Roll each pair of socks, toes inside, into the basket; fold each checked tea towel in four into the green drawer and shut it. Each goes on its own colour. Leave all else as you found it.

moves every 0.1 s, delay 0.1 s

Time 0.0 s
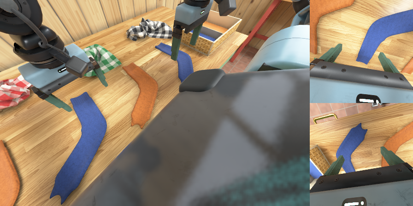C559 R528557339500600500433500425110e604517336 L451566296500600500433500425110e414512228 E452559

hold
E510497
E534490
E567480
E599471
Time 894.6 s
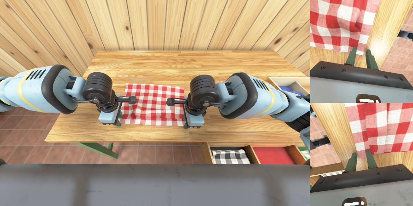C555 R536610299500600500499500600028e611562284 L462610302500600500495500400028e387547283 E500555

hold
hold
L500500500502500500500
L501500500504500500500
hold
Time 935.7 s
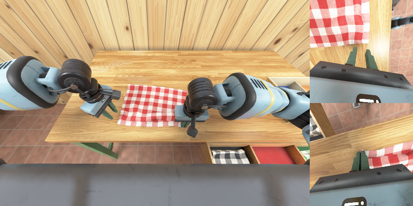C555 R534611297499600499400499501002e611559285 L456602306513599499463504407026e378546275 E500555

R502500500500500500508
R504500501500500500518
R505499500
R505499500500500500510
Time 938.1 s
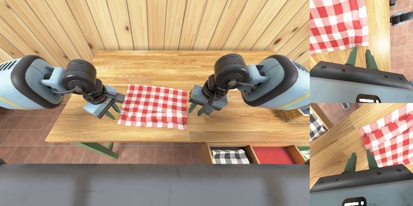C555 R544598308489599501405489528030e622553278 L460601305510599504452508412026e381546277 E500555

R487494522502497496500 L516494497507514504500
R487494523502496497500 L516495497507514504500e517492514
R487494522502496497500e480492515 L516495498507514504500
R488494521502497496500 L516495497507515504500
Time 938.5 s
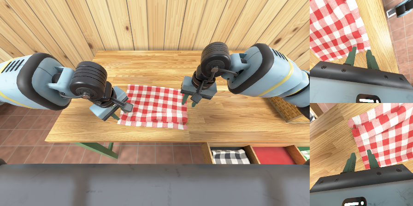C555 R538595317494600502403494523034e613552285 L467598304505599513435513425031e387543283 E500555

R487495521502497496500 L516495497508514504500
R486498520502497497504 L516496497507514505504
R484498520501497498500 L518498498506514505500
R482501519500497498500 L519501498505515504500
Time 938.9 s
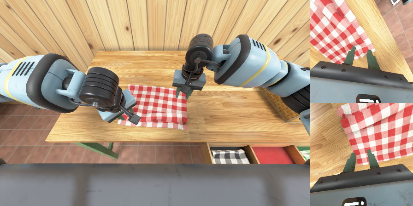C555 R532594326499600504402498518038e604549292 L474597303502597522419515443035e394541289 E500555

R480503518500498499500 L520504498504515504500
R480505516500498500500 L520505498503515504500
R480507515499498500500 L521506498502515504500
R479508515499498500500 L522506498503515504500
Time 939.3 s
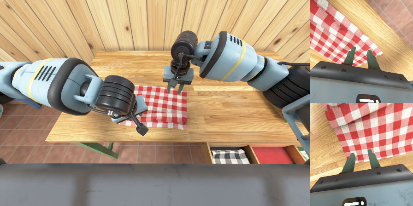C555 R524596334500600503401500515038e593549296 L483598302502596527408512464035e404541294 E500555

R478508516 L523506498503516505500
R479508516499498501500 L522505498503516505500
R479508517 L521505498503515504500
R479508517499498500504 L520505498503515504503
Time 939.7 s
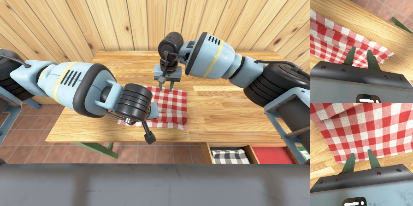C555 R515599341500600501401499512038e581550299 L492601301502595531401506487035e415541298 E500555

R479508517 L520506498503515504500
R481507515500499500500 L518505499502514504500
R488504509500499500500 L511503500501509502500
L504501499
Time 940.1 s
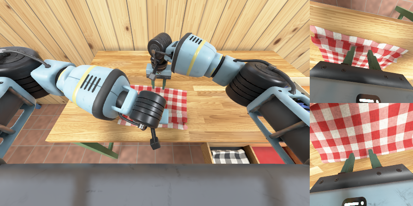C555 R506603347500600500401500510042e568550301 L501603301503594534400500508038e424541300 E500555

R500500500
L500500500500500500500
hold
L500500500
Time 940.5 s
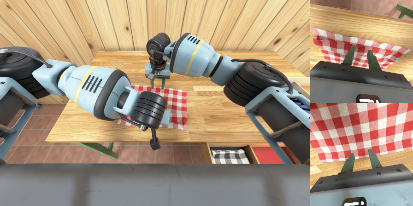C555 R506603348500600500400500510042e567550301 L501603301503594534400500510038e425541300 E500555

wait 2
R498505501 L499504501
R496510502 L498509502
R495512503 L498511501
R495511502500499501500 L498510501
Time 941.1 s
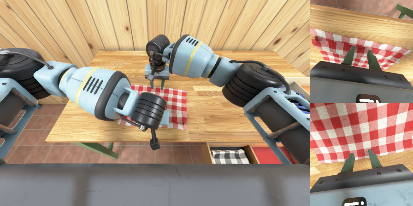C555 R505605348500600500400500510042e566551301 L501605301503594534400500510038e424542300 E500555

R497510500 L499508501
R499508500 L500506500500499500505
R500506500 L500505500
R500506500 L499504500
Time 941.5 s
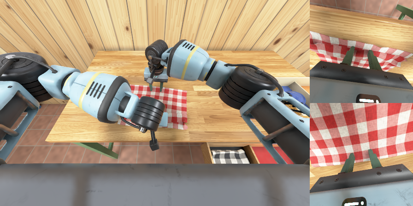C555 R504609349499600500400499509042e564553300 L500609301503594534400500509043e424544300 E500555

hold
L499501499
hold
R500500500 L500500500500500500503
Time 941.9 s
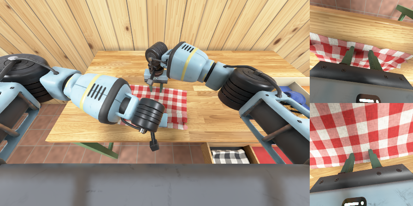C555 R504611349499600500400499509042e564554300 L500610301503594534400500509043e424545300 E500555

L500500500500500500503
L500500500500501500494
R500501500 L500501499500501500496
R500502500 L500502498
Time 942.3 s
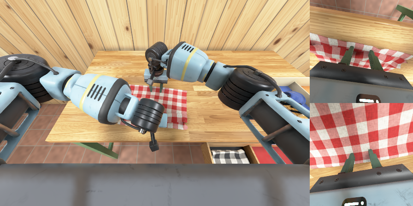C555 R504611349499600500400499509042e564554300 L500610301503594534400500509040e424545300 E500555

R500503500 L501502497
R500504500 L501503499
R500505500
L500503500
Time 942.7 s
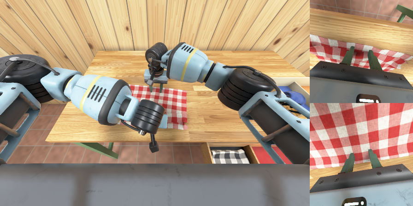C555 R504611349499600500400499509042e564554300 L500610300504594534400500510042e424545300 E500555

L500504500
R500504500
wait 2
L500503500
hold
R500504500500500500495 L500504500500500500496
hold
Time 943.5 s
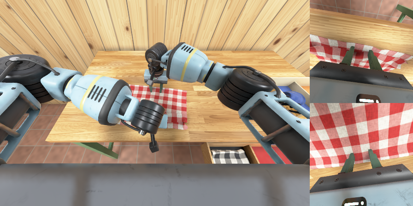C555 R504611349499600500400499509042e564554301 L500610300503594535400500510039e424545300 E500555

hold
R500503500
R500504500499500500497 L500503500499500500496
R500504500499500500497
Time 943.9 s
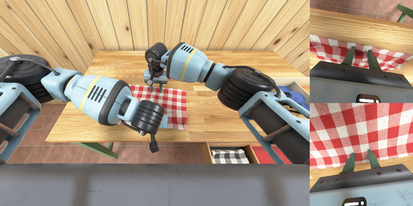C555 R504611349499600500400499509035e564554301 L500610300503594535400500510034e425545300 E500555

hold
hold
R500503500500501500495 L500504501500500500496
R500504500
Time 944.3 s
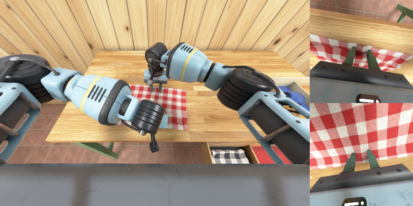C555 R503611349499600500400499509030e563554301 L500610300503594535400500510030e424545300 E500555

R500504500500500500500
L499503500
R500504500500500500496 L499503500499500500496
hold
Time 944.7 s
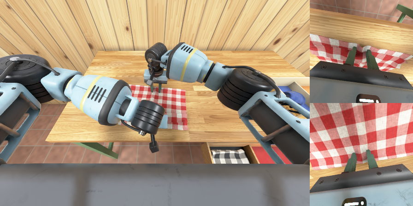C555 R503611349499600500400499509026e563554300 L500610300503594535400500510026e424545300 E500555

L500504501
hold
R501504500499500500496 L500504500500499500496
hold
hold
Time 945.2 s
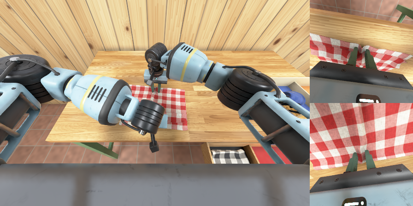C555 R503611349499600500400499509023e563554301 L500610300503594535400500509023e424545300 E500555

R500504500500500500500
R500505500500500500496 L500503500499500500496
hold
R501504500 L499504501
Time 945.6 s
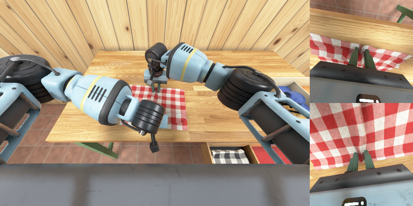C555 R503611349499600500400499509019e563554301 L500610300503594534400500509019e425545300 E500555

hold
R500504500500500500496 L500504501500500501496
L500503501
hold
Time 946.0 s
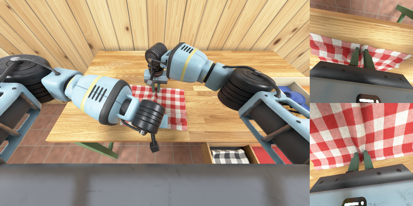C555 R503611349499600500400499509015e564554301 L500610300503594535400500509015e425545301 E500555

hold
R500504500499500500496 L500504500500500500496
hold
hold
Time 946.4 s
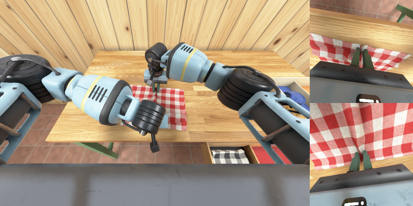C555 R503611349499600500400499509012e563554301 L500610300503594535400500509011e425545301 E500555

L499504500499500500500
R501504500500500500497 L499504500499500500497
L499503500499500500506
hold
L500504501
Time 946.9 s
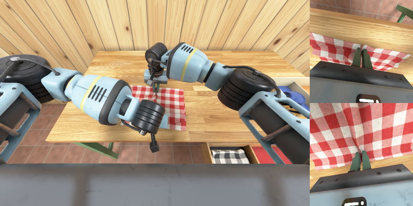C555 R503611349499600500400499509008e564554301 L500610300503594534400500509007e424545300 E500555

R500504501500500500497 L500504501500500500497
hold
R500505500500500500505
R500504500 L499503500499500500504
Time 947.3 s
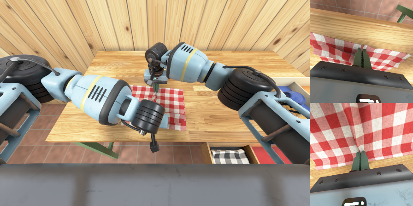C555 R504611349499600500400499509002e564554301 L500610300503594535400500509003e424545301 E500555

R500504500499500500495 L499504500500500501495
L499504501500500501500
hold
hold
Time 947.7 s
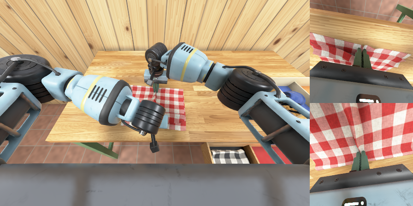C555 R503611349499600500400499509002e563554301 L500610300503594535400500509003e425545301 E500555

L499503500
hold
L499504501
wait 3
R501496501 L500495500498500500500
R501488501 L500487500497500500500
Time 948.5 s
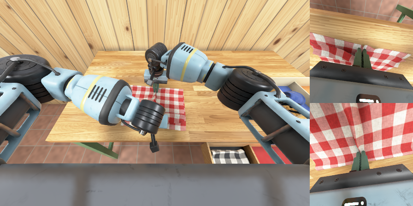C555 R503611349499600500400499509002e563554301 L500610300503594534400500509003e425545300 E500555

R500481501 L500481500497500500500
R500479501 L499479499497500501500
R500479500 L500479500497500501500
R501479500 L501481501497500500500
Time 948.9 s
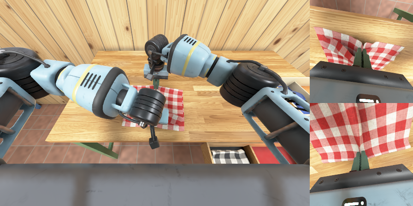C555 R504603349499600500400499509002e564551301 L500602300503595530400500510003e424541300 E500555

R501478500 L500481501497500500500
R500480500 L500481501497500500500
R500488501 L500488500
hold
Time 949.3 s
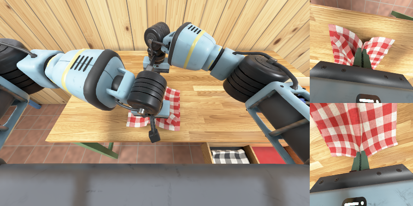C555 R504594349499600500400499509002e564546301 L500594300503597526400501509003e423537300 E500555

L500500500
hold
hold
R498491499501500500500 L500491499499499501500
R496482499501499499500 L500482499498499501500
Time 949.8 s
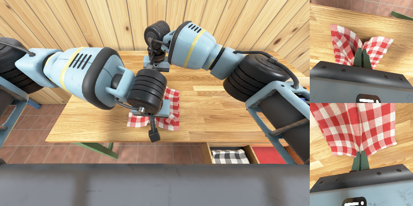C555 R504594349499600500400499509002e564545301 L500594300503597525400500509003e422536300 E500555

R496478499 L500479498497498500500
R497480498501499500500 L499481498497498500500
R498479498501498500500 L499480499498498501500
R499479498501498500500 L500480498498498501500
